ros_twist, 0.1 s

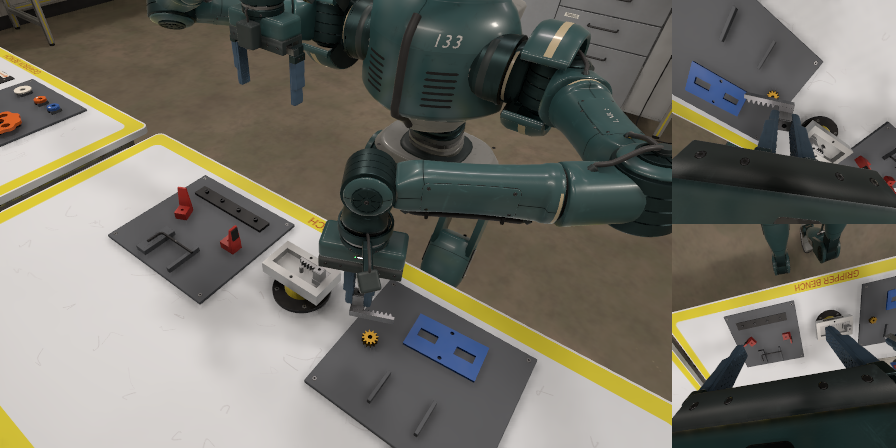R 313 -162 1109, 0 0 -100, 0 100 0, 110. L 469 141 937, -1 0 -100, 40 -92 0, 16. Base. Camera 825 345 1459, -60 -42 -68, -59 80 3

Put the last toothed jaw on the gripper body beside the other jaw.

right_twist: {linear: {x: 0.000, y: 0.000, z: 0.000}, angular: {x: 0.00, y: 0.00, z: 0.00}}
right_gripper: {position: 0.110}
left_twist: {linear: {x: -0.050, y: -0.164, z: 0.002}, angular: {x: -0.03, y: -0.02, z: -0.37}}
left_gripper: {position: 0.000}
cmd_vel: {linear: {x: 0.000, y: 0.000}, angular: {z: 0.00}}
